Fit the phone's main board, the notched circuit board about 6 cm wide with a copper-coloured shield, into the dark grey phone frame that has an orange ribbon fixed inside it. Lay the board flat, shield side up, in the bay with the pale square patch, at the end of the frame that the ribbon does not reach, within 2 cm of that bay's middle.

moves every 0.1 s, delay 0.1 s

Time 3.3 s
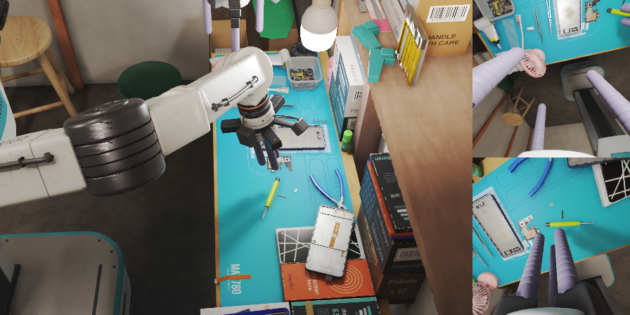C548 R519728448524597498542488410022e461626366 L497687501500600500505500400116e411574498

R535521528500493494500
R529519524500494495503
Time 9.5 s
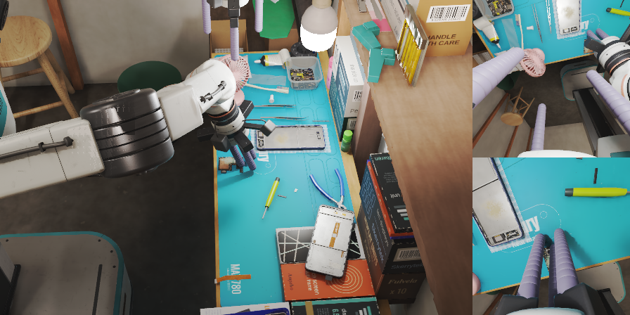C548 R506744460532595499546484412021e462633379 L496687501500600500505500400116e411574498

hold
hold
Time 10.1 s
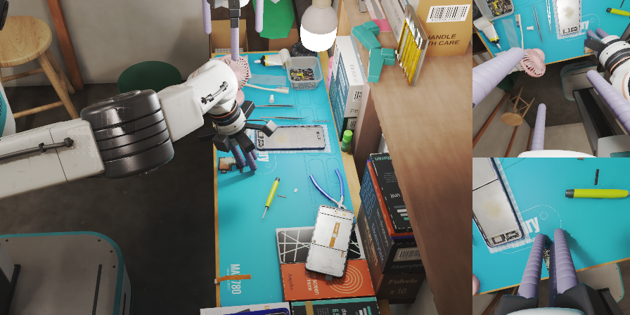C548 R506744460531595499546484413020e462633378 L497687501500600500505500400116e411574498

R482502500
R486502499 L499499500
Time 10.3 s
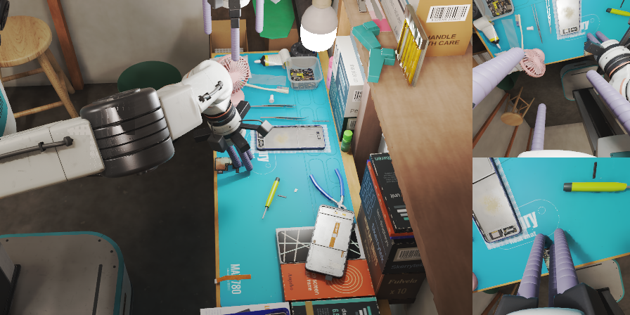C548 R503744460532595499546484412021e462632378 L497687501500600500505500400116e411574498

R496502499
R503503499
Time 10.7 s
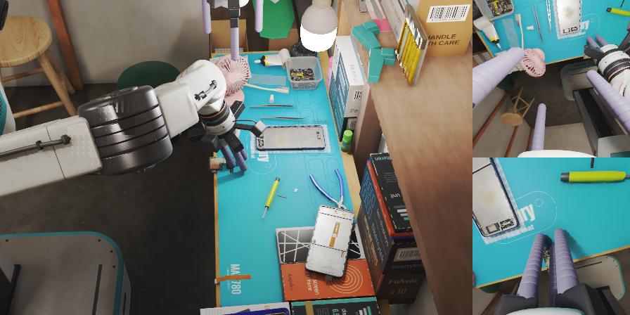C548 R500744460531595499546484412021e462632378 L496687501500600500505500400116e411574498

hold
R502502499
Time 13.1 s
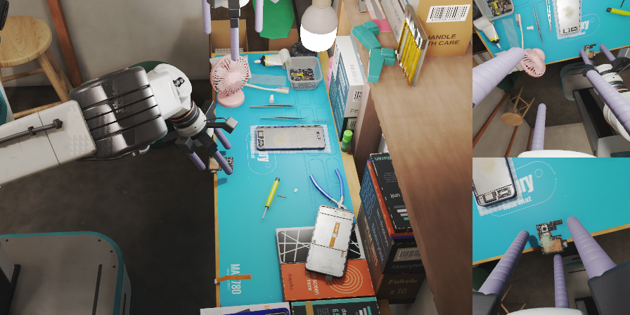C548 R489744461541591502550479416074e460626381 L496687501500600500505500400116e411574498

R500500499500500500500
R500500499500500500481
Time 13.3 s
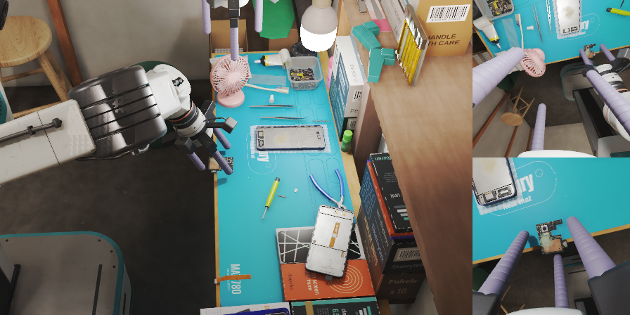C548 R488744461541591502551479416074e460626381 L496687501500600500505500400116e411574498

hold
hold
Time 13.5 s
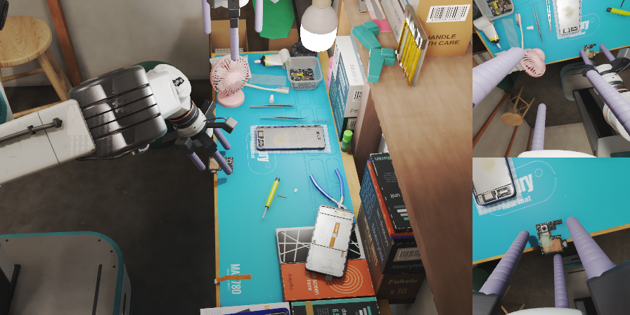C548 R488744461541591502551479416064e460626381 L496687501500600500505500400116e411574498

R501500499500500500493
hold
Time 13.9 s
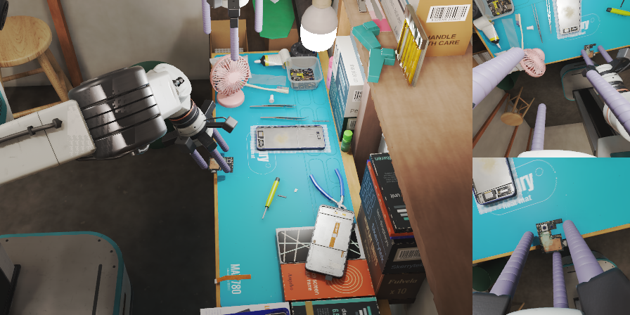C548 R488744461540592502551479416058e460626381 L496687501500600500505500400116e411574498

R503491499
R509486497
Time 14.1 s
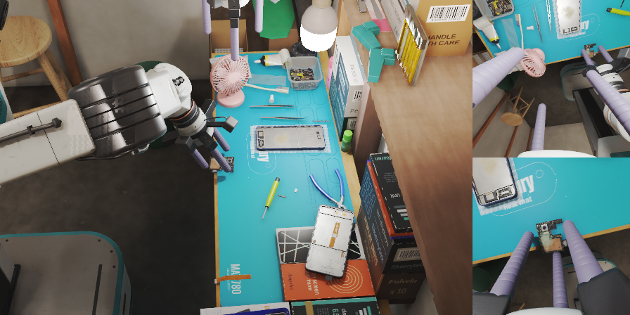C548 R489743461541591502551479416058e460626381 L497687501500600500505500400116e411574498

R515484495
R516486494
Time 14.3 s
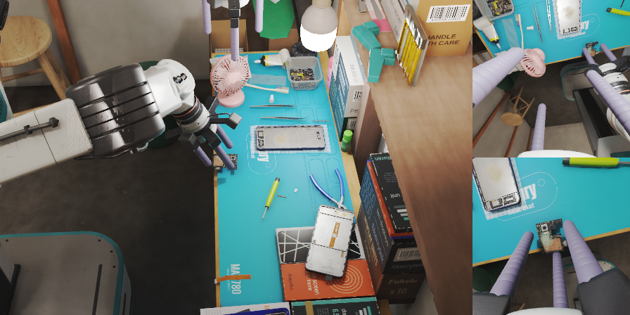C548 R492740460541591502551479416058e459624380 L497687501500600500505500400116e411574498

R514490494
R507495497
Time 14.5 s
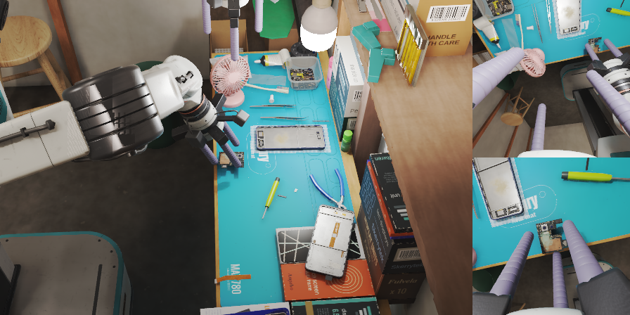C548 R495737459541591502551479416058e459623378 L496687501500600500505500400116e411574498

hold
hold
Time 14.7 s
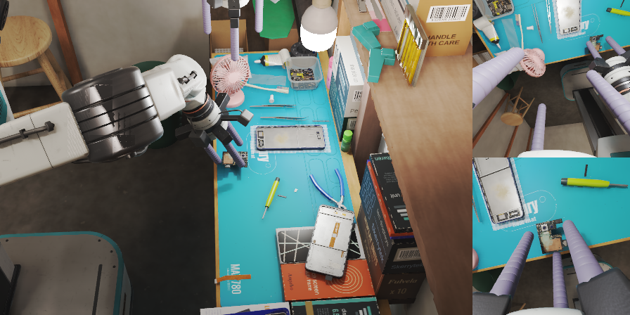C548 R497736459540591502551479416058e459623377 L497687501500600500505500400116e411574498

R499499499
R501498496
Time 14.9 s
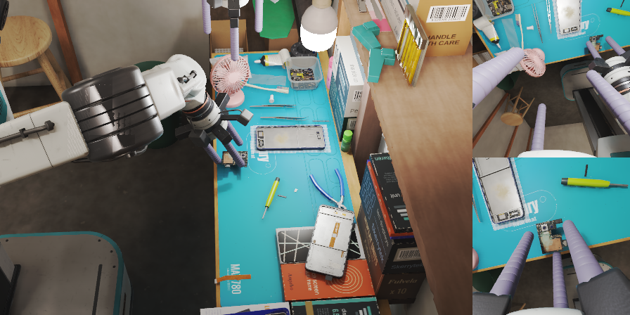C548 R496736459541591502551479416058e459623377 L496687501500600500505500400116e411574498

R508494485501502501500
R517490473501504502500
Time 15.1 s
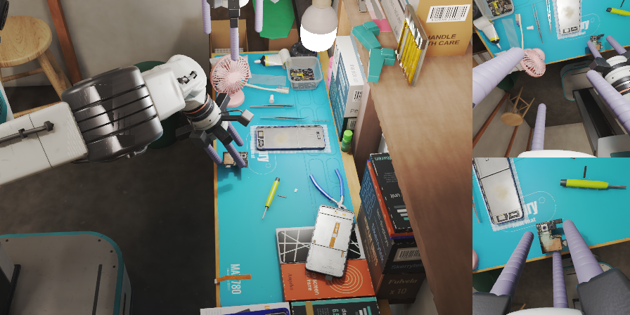C548 R497736458541591502550479416058e459623377 L496687501500600500505500400116e411574498

R523489463501505502500
R527490458500505502500
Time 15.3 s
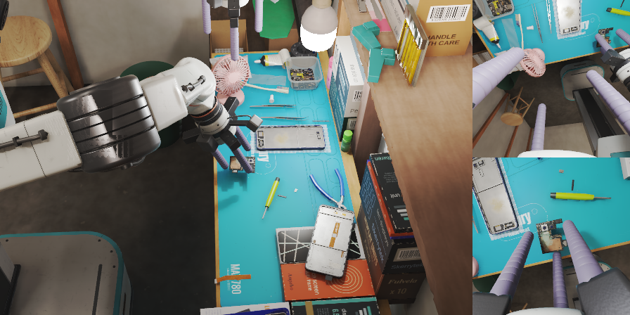C548 R502734451539592501548481414058e459622371 L496687501500600500505500400116e411574498

R528492456500504503500
R528493455500504502500
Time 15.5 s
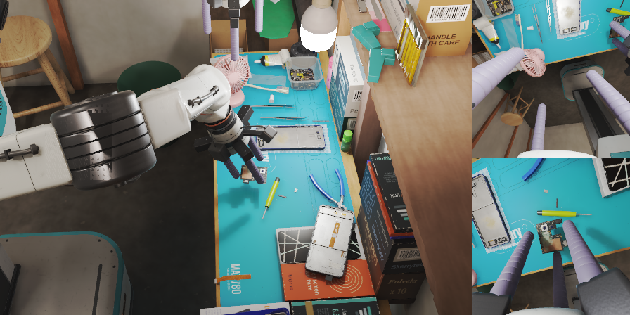C548 R509732441537593500545481413058e459621364 L496687501500600500505500400116e411574498

R527495456500504502500
R527496457500505502500
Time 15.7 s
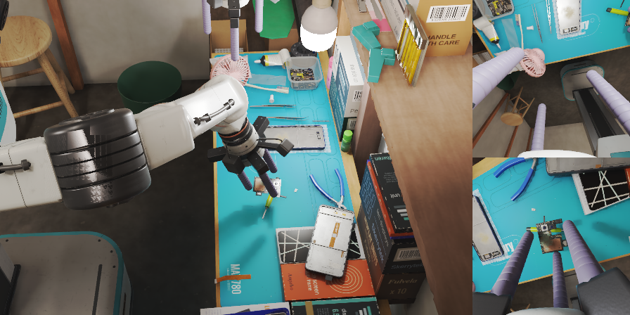C548 R516731432536593499543483411058e458621357 L497687501500600500505500400116e411574498

R528498456500505502500
R528499456500504502500
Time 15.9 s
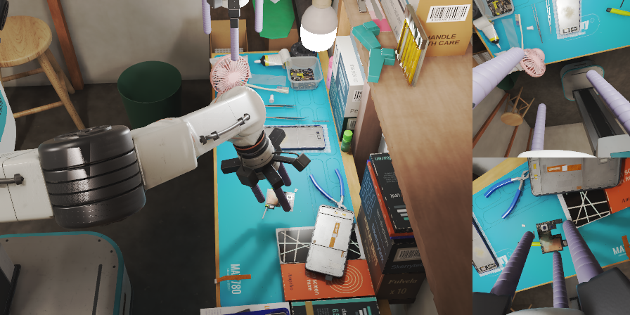C548 R522730422534594498540483410058e458622351 L496687501500600500505500400116e411574498

R528501457500505502500
R527503459500505502500
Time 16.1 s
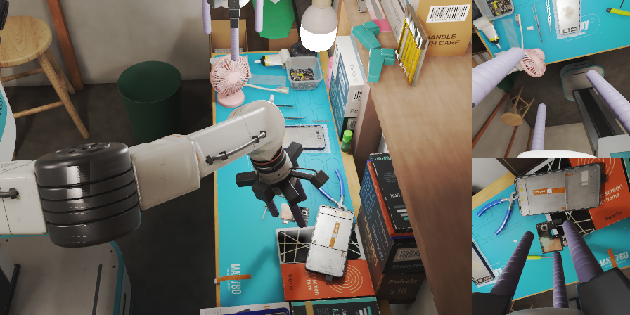C548 R529730413532595497537484408058e457623346 L496687501500600500505500400116e411574498

R525505462500505502500
R522506466500505502500
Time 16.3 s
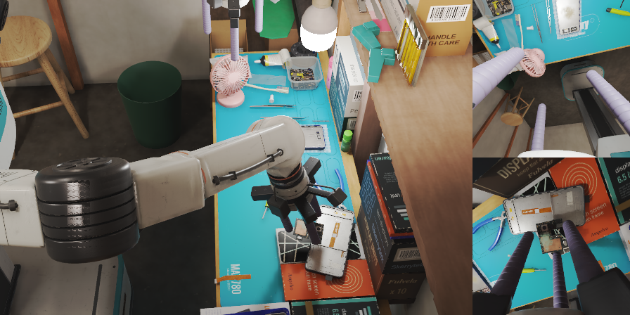C548 R536732404530595495534485407058e457626342 L496687501500600500505500400116e411574498

R516507475501504502500
R510506484500503501500
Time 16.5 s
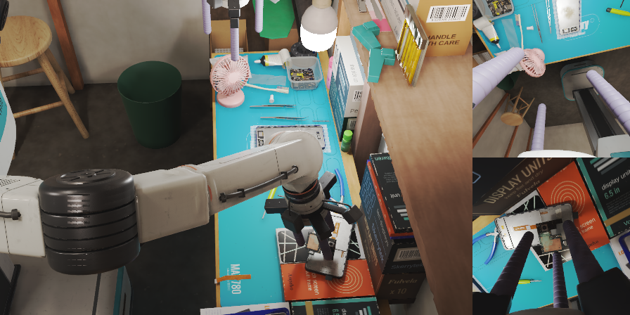C548 R541733397527596495531486406058e457629340 L497687501500600500505500400116e411574498

R504503493
hold
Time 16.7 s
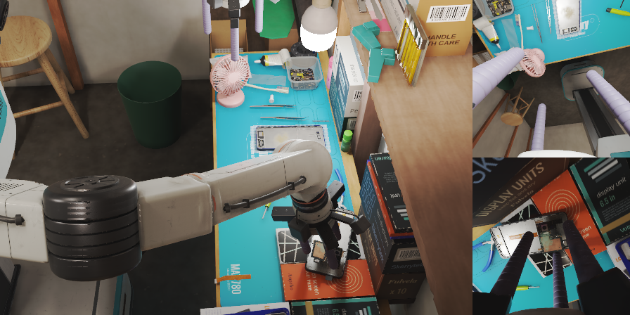C548 R543735394527596494529486405058e458631340 L497687501500600500505500400116e411574498

hold
hold
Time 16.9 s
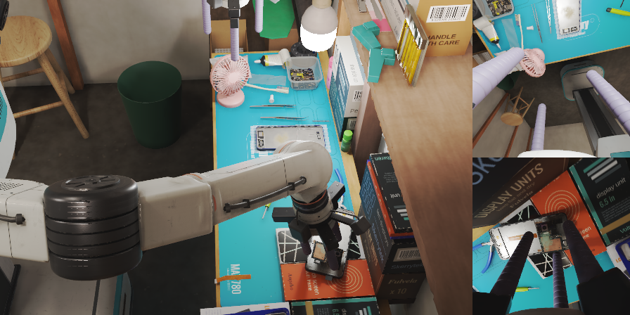C548 R543735394527596494529486405058e458631340 L496687501500600500505500400116e411574498

R499499499
hold
R499501500501500500500
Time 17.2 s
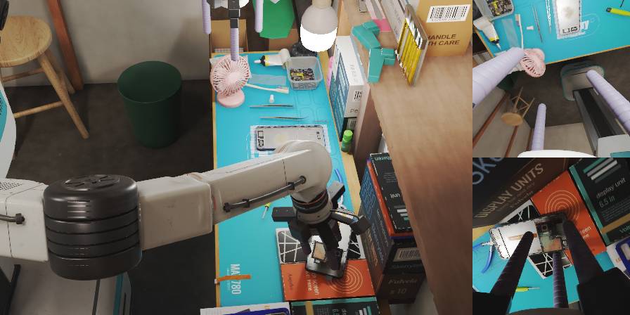C548 R543735394527596494529486405058e458631340 L496687501500600500505500400116e411574498

R499505500
R499506499
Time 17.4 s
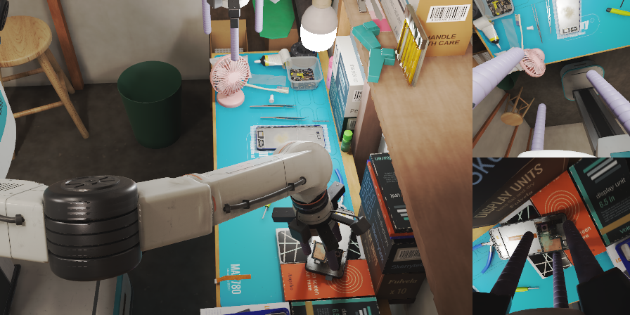C548 R543735394527596495529487405058e458631340 L496687501500600500505500400116e411574498

R499504500
R499502500
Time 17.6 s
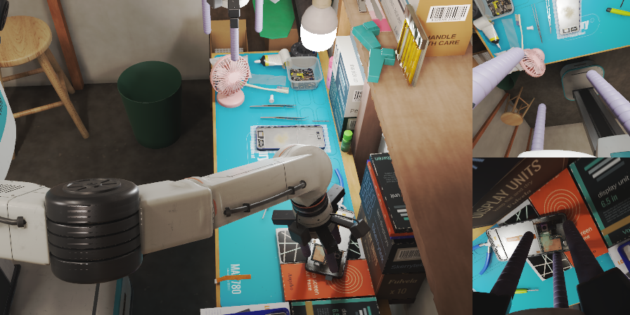C548 R543737394527596495529487405058e458632340 L496687501500600500505500400116e411574498

hold
hold
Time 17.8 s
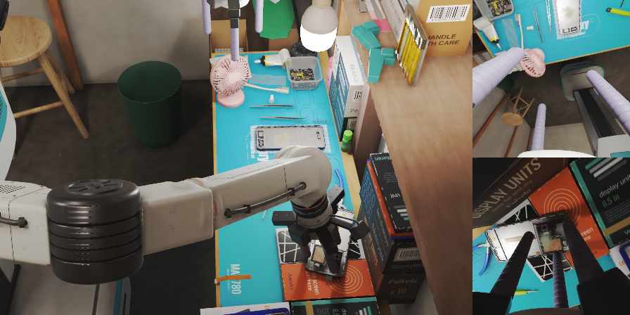C548 R543738394527596495529487405058e458633340 L497687501500600500505500400116e411574498

R499499500
hold
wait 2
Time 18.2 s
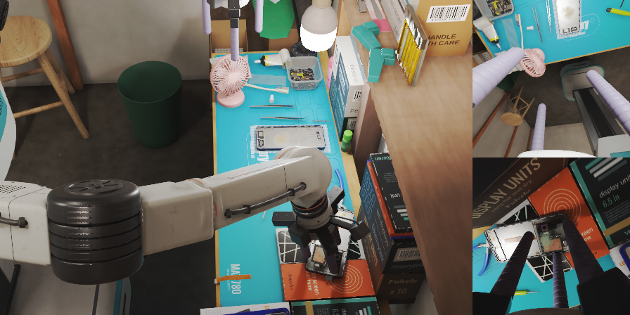C548 R543738394527596495529487405058e458633340 L496687501500600500505500400116e411574498

R499499501
hold
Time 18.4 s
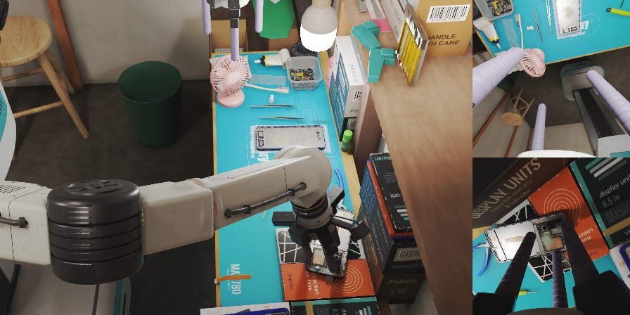C548 R543738394527596495529487405052e458633340 L496687501500600500505500400116e411574498

hold
hold
R498493500500500500514
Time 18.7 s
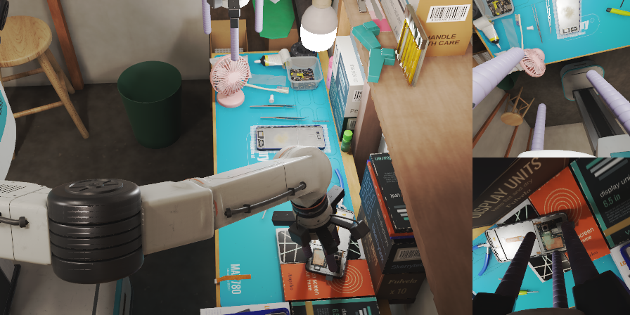C548 R543738394527596495529487405052e458633340 L496687501500600500505500400116e411574498

R497485500500500500533
R491474500
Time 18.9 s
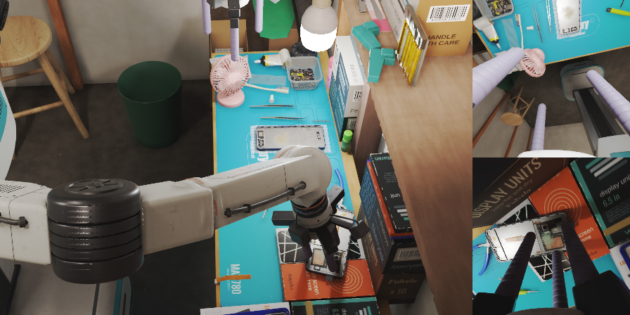C548 R543738394527596495529487405052e458632340 L496687501500600500505500400116e411574498

R483465500500500500540
R473464500500500500534
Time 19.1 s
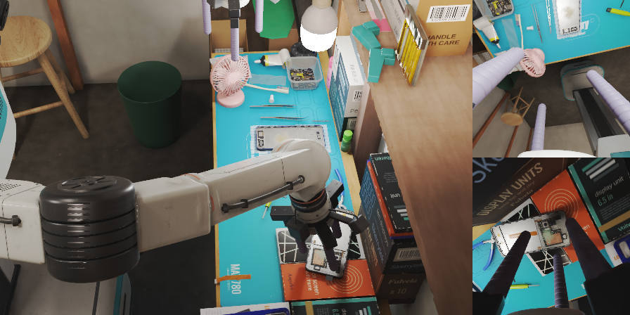C548 R541732394527596495529487405082e457629338 L497687501500600500505500400116e411574498

R468468499
R473476499
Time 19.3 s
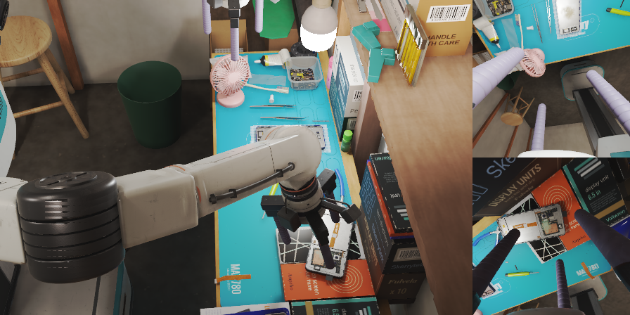C548 R536724394527596495529487405113e453623334 L496687501500600500505500400116e411574498

R482485500
R491493500
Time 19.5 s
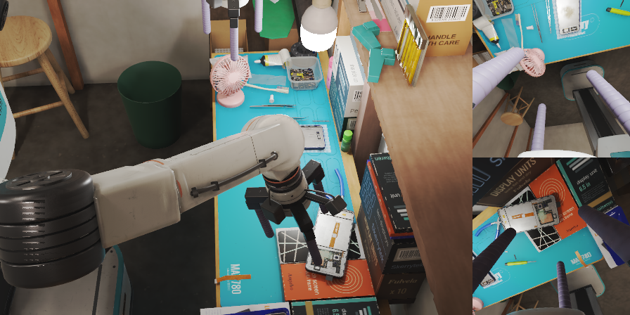C548 R529718394528596495529487405116e449618331 L496687501500600500505500400116e411574498

hold
hold
